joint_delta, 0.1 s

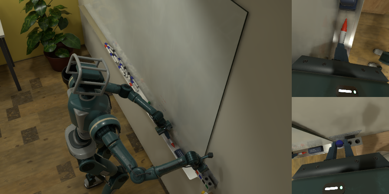R joints 30 68 1 76 69 -81 -14, 504 -603 1003, 56 0 -83, 0 -100 0, 23. L joints 66 -13 -89 54 -123 58 -21, 506 -195 792, 29 -32 -90, -95 0 -31, 0. Torso joints 375. Base. Camera -232 -1250 2519, 32 62 -72, 90 -44 2

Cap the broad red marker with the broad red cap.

R509498493494497498497477 L490493497475506494486500 T499 B500500500
